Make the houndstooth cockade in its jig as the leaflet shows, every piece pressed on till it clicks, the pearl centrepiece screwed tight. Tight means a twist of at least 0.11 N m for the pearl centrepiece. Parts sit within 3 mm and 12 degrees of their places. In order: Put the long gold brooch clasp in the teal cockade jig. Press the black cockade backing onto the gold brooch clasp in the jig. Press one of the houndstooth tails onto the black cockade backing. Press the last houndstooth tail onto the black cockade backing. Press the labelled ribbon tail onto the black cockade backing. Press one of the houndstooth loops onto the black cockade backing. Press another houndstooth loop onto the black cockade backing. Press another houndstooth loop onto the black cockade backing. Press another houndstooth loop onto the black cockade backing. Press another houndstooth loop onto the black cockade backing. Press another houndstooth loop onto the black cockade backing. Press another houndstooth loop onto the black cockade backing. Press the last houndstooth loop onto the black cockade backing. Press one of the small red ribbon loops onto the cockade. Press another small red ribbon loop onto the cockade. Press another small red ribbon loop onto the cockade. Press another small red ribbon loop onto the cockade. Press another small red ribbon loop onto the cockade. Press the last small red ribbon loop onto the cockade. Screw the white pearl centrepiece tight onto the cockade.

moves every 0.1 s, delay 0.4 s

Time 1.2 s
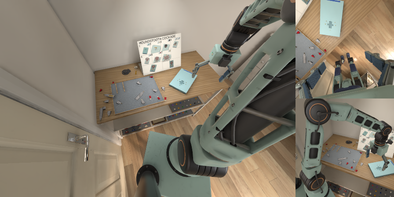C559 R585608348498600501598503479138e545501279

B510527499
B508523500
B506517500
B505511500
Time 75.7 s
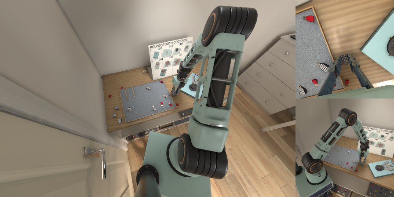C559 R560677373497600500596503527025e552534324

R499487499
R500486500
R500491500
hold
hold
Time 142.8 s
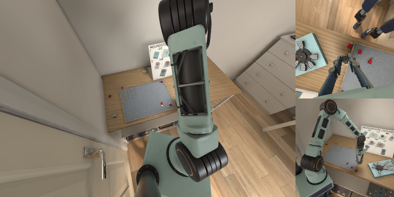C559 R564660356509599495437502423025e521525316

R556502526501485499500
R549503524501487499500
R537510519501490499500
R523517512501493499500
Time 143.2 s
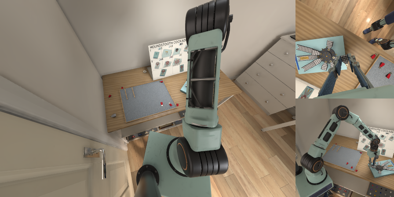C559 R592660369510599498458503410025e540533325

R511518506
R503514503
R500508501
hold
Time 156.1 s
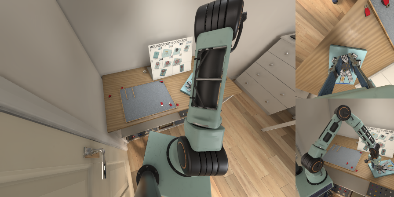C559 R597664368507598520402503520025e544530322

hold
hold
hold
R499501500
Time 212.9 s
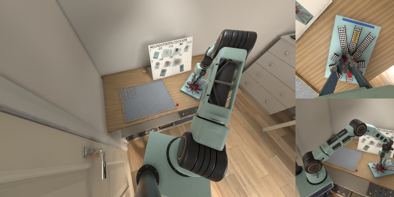C559 R604669395499600503599501489015e569549329

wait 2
R500501500
R500502500
hold
R500501500500500500515
R500501500500500500507
hold
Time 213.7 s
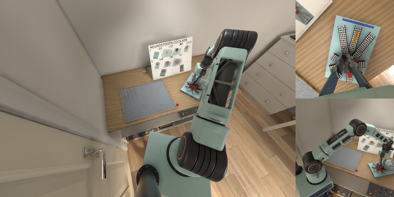C559 R604669395500600504599501489015e569548329

hold
hold
hold
R500496500
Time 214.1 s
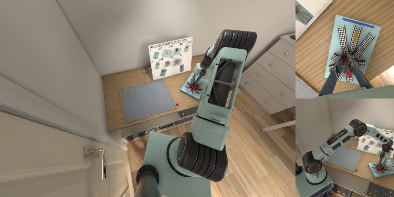C559 R604669395499600503599501489022e569549329

R500492500500500500503
R499485498
R497481496500502500513
R491483488500508501500
R483490479500514501517e483477491
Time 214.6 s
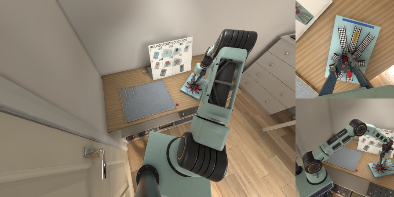C559 R604668395499600504599501489022e569548329

R472495468499521501500
R464498457499528501508
R460499450499532501500
R457499448499534501500
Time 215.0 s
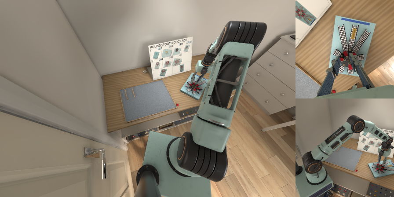C559 R601661391499600504598502480038e567542326

R457500449499534501500
R458502449498534501500
R462508453498531502500
R467514460498526501500
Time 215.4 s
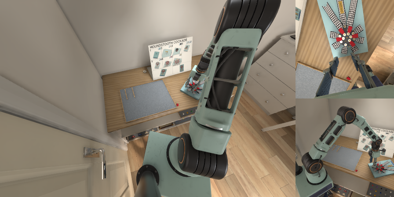C559 R588660374500600504584503446050e555528319

R478521472499518501500
R486524484499511501500
R494520493499505501500
R498513497
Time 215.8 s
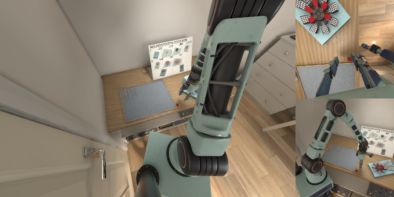C559 R569661352500600504548503412050e543518311

R500506499500500500500
hold
R499500500
hold
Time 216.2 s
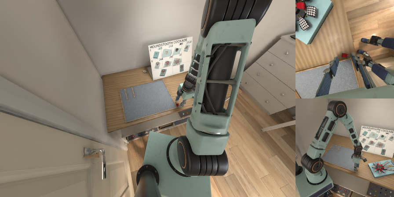C559 R562671343500600503529503404050e541520313

hold
hold
R501502500
R501504499
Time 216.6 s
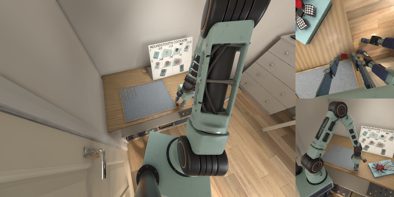C559 R562672343500600503529503404050e542521314

R501508499
R500512498
R500512499
R501509499
R501506499500501500500
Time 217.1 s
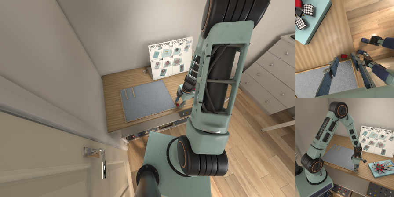C559 R562673343500600503529503404050e542522315

hold
R499500501500500500500
R499500500500500500460
R500500500500500500460
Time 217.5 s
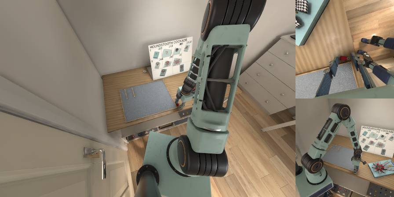C559 R563678342500600503529502404050e545525318

R500501500500500500460
R500501500500500500462
hold
hold
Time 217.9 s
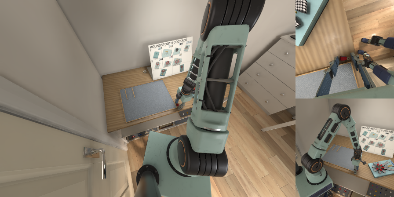C559 R563678342500600503529502404043e545525318

R500500500
R500496500
R500490500
R500485501
R501484501
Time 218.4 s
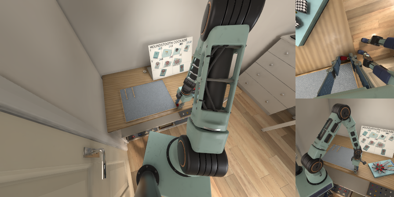C559 R563678342500600503529502404035e545525318

R500490501
R500497500
R500500500
hold
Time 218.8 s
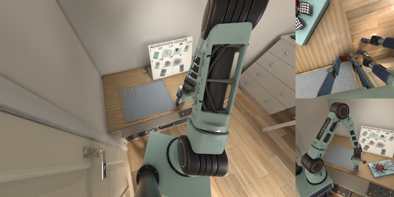C559 R563674342500600503529503404035e543523316

hold
R502497501500499500500
R505493503500497500500
R510487508500493500500
R514484511500490500500
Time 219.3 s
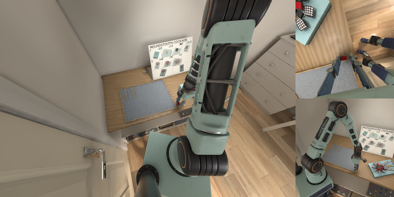C559 R563672342500600503529502404035e542521314

R511488508500493500500
R505496504500497499500
R501508501500499499500
R500517501
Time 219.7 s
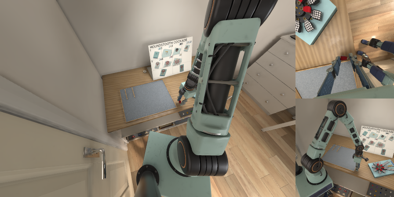C559 R565668344500600503534503406035e542520312

R500522501
R500522500
R499518499
R500512499
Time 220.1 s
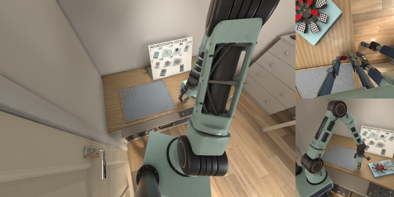C559 R568668346501600503541502409035e543519312

R500507499
R501504500
hold
hold
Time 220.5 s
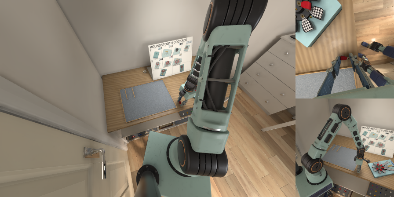C559 R568677346500600502540502409035e546525318

hold
R500500500500500500515
R500500500500500500513
hold
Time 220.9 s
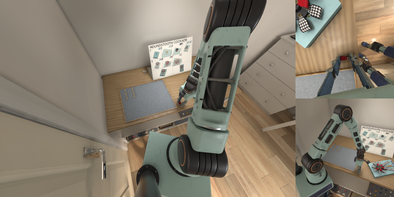C559 R568678346500600503541502409035e547527319

hold
hold
hold
R500497500
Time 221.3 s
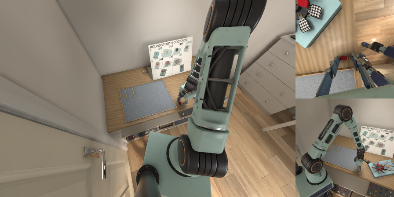C559 R568678346500600503541502409048e547527319

R500493500500500500496
R500484500500498500500
R500476500500495500487
R500474501500486500500
R500479502500476500492
R500488502499466500500
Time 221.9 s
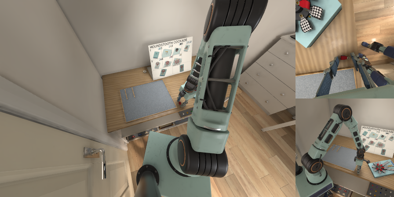C559 R568677346500600503541502409048e547526318

R500496503499457500500
R500500503499454500500
R500501503500455500500
R499505503500462501500
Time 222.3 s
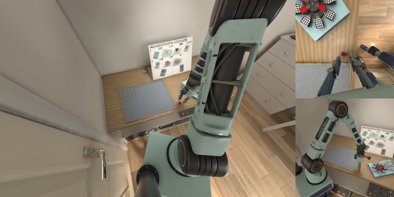C559 R568666347500600503559503419030e545519311

R499510502500470501500
R500514501500482500500
R500515501500492500500
R500510500500498500500
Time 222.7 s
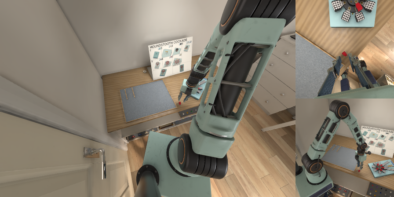C559 R568665349498600502597502474030e551518309

R500504500
hold
hold
hold
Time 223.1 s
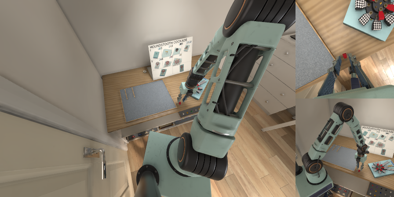C559 R568671350497600500600503505030e556522313

R500501500
R500503500
R500508500
R499511499
R499511500
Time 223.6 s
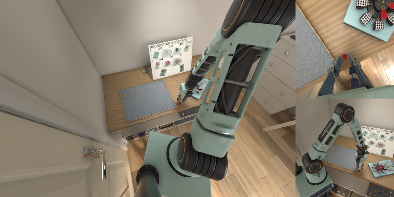C559 R568672349498600501600502505030e556522313

R500509500
R500505500
hold
hold
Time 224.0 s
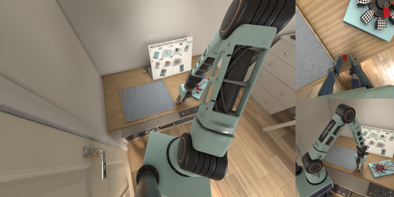C559 R568675349497600500600502505030e556524315

R500500500500500500470
hold
hold
hold
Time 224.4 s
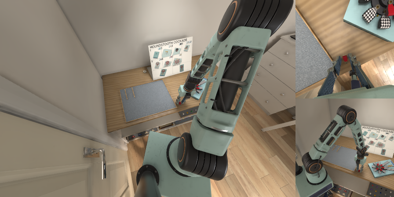C559 R568678349498600501600502505030e557526317

hold
hold
R500499500
R500495500
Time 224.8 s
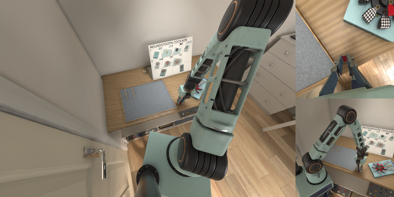C559 R568678349498600501600502505015e557526317

R500490499
R500486499
R500485500
R500490501
hold
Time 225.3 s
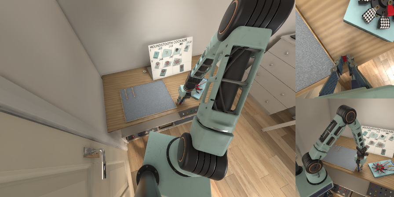C559 R568677349498600501600502505015e557526316

hold
hold
hold
R501497501500499500500
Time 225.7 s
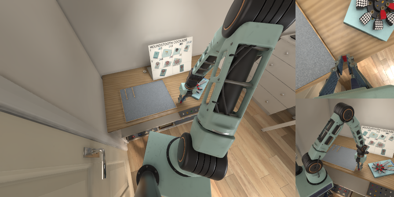C559 R568671349498600501600502505015e556522313

R502493503500496500500
R506484508500488500500
R511478513500479500500
R516480519500468500500
R520484525500458500500e519502496
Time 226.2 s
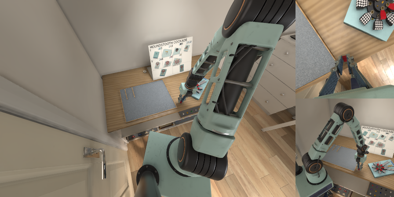C559 R568671349498600501600502505015e556522312

R522491527500453500500e523508501
R523497528501451500500e526513503
R524499529501449500500e529516504
R524499529501450499500
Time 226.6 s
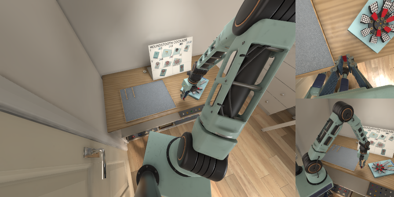C559 R572663355498600500593502536015e559519308

R524500527501452499500
R523501526501453499500
R519504521501461500500
R514509516501470500500
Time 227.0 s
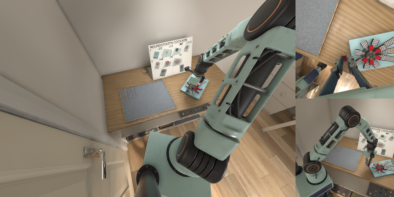C559 R580660366498600498552503585015e571524309

R508514510501481499500
R503515504501491499500
R500510502
R500504501
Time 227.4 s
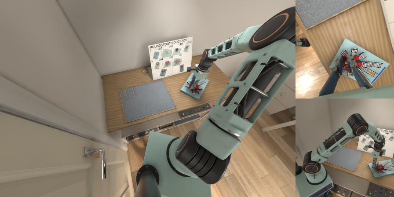C559 R590661379500600498478502597015e582534311

R500501500500500500500
hold
R500500500
hold
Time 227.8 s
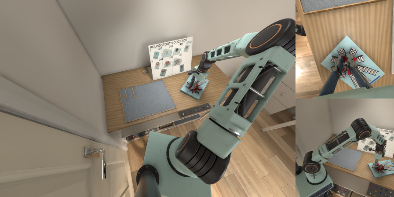C559 R593666381501600499460501592015e585539314

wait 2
R500501500
R500503500
R500505501
R500506501
R500506500
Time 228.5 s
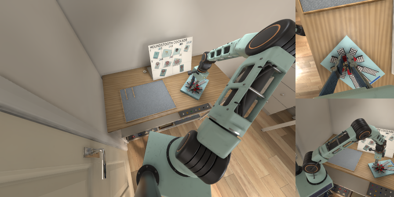C559 R593667381501600499460501592015e585539314

R500505499
hold
hold
hold
